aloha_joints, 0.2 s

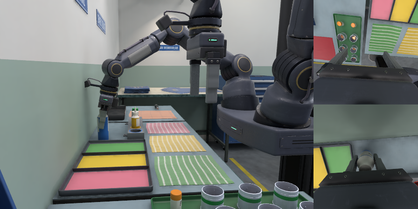R joints -11 64 0 61 -29 49 27, 656 -84 65, 21 1 -98, 1 -100 0, 47. L joints -6 8 -19 105 -19 63 -5, 387 339 233, 0 0 -100, 0 -100 0, 110. Torso joints 529. Base. Camera 539 829 291, -11 -98 -16, -99 11 0
[-0.098, 0.138, -0.338, 1.841, -0.331, 1.108, -0.095, 1.00, -0.195, 1.124, 0.006, 1.069, -0.507, 0.862, 0.471, 0.43, 0.529, 0.000, 0.000, 0.000]

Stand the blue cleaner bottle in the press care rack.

[-0.098, 0.138, -0.338, 1.841, -0.331, 1.108, -0.095, 1.00, -0.195, 1.130, 0.008, 1.057, -0.505, 0.871, 0.467, 0.39, 0.529, 0.000, 0.000, 0.000]
